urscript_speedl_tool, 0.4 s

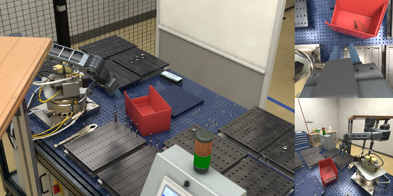R -135 1027 1640, 33 86 38, 76 -1 -65, 34. Camera 1225, 1 54 84, 100 -1 0

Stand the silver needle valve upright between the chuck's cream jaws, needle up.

speedl(in_tool([-0.059, -0.001, 0.107, 0.00, 0.00, 0.00]), a=5)
rq_move(161)
